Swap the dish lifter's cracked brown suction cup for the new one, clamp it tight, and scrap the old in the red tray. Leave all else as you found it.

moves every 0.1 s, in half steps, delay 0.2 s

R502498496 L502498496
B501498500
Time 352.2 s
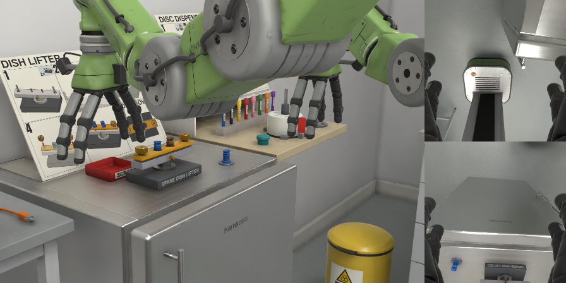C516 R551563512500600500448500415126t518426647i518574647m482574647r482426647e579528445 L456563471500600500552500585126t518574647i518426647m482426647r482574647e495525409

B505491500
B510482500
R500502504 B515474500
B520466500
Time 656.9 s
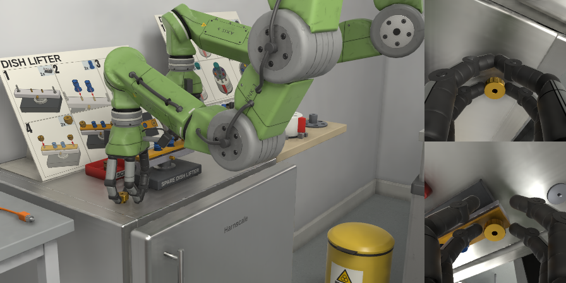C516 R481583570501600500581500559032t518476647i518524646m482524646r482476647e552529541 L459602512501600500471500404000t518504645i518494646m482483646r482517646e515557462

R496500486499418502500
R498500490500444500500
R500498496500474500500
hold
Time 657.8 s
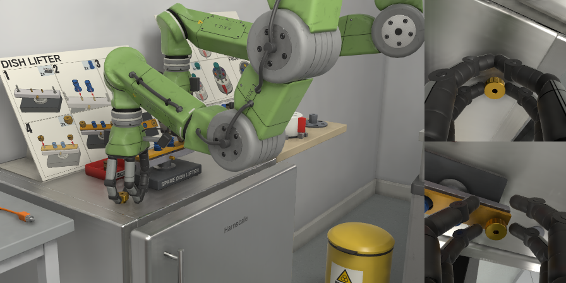C516 R479583567500600500529500596031t518476647i518524647m482524646r482476647e552525541 L459602512501600500471500404000t518504645i518494646m482483646r482517646e515557462

Rt500506500i500494500m500496501r500506500
Rt500506500i500493500m500494500r500506500
Rt500506500i500494500m500494500r500501500
Rt500506499i500494499m500498499
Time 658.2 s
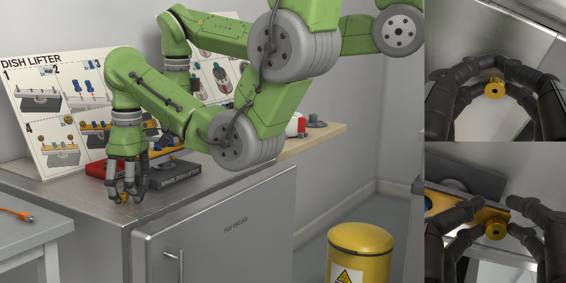C516 R479583567500600500529500596018t518484647i518518647m482520647r482481647e552525541 L459602512501600500471500404000t518504645i518494646m482483646r482517646e515557462

Rt500506500i500493499r500500499
Rt500505500m500499499
Rt500504500i500495500
Rt500505500i500495501
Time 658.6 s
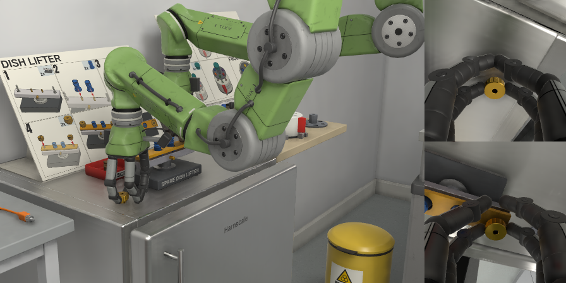C516 R479583567500600500529500596003t518491647i518510646m482520647r482481647e552525541 L459602512501600500471500404000t518504645i518494646m482483646r482517646e515557462

Ri500495500
Rt500502499i500496498m500494498r500506498
Rt500507495i500488493m500486495r500514495
Rt500514492i500480488m500477490r500523490
Rt500517491i500477486m500473488r500527488
Rt500516491r500526488
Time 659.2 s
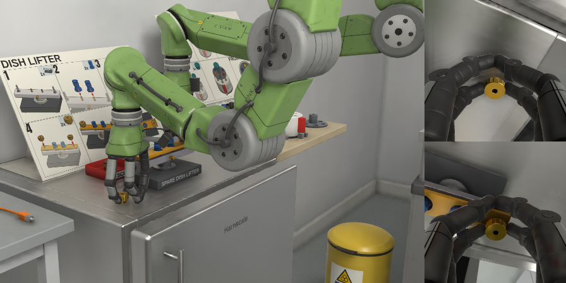C516 R479583567500600500529500596000t518495646i518506646m482518646r482483646e552525541 L459602512501600500471500404000t518504645i518494646m482483646r482517646e515557462

Rm500474488
hold
R502496501500514500500
R504496505500534500500
R505496507500552500500
R507496508500568500500
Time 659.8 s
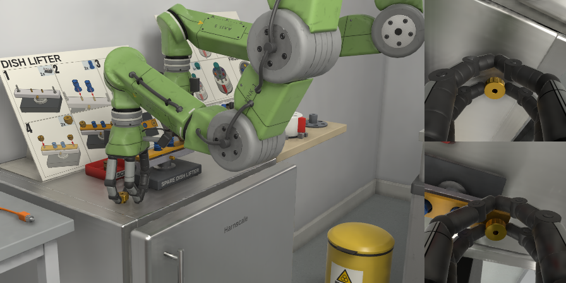C516 R480583568500600500540500591000t518496645i518506645m482518646r482483646e552526541 L459602512501600500471500404000t518504645i518494646m482483646r482517646e515557462

R509496509500576500500
R510498507500576500500
R511498506500578500500
R513498505501578498500
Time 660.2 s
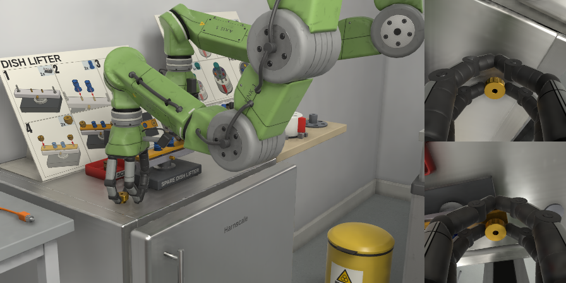C516 R481583569500600500582500558000t518496645i518506645m482518646r482483646e553528541 L459602512501600500471501404000t518504645i518494646m482483646r482517646e515557462

R512498502501576498500
R512498502500576500500
R513498500500578500500
R514498499500578500500
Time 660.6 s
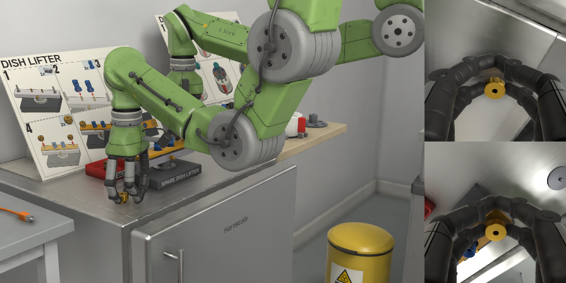C516 R483583570500600500600500503000t518496645i518506645m482517646r482483646e554531541 L459602512501600500471501404000t518504645i518494646m482483646r482517646e515557462

R514496496500576500500
R515496492500576500500
R514496491500576500500
R514498491500576500500
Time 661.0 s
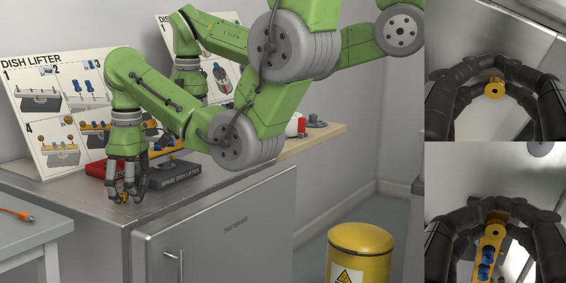C516 R486583570500600500585501448000t518496645i518506645m482517646r482482646e556535540 L459602512501600500471500404000t518504645i518494646m482483646r482517646e515557462

R513498489500578500500
R511498488498578499500
R508498486498576499500
R505498487500576500500
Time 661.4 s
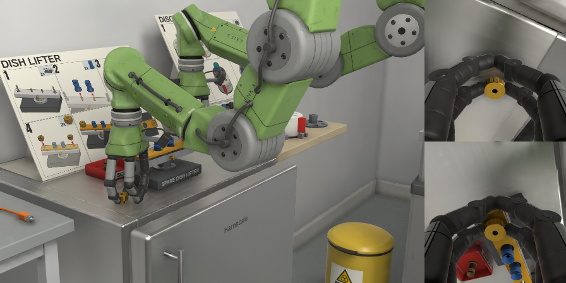C516 R487583568500600501542501409000t518496645i518506645m482517646r482482646e558538539 L459602512501600500471501404000t518504645i518494646m482483646r482517646e515557462

R505498487500578500500
R503498486500578500500
R500498487500576500500
R499500486497576501500
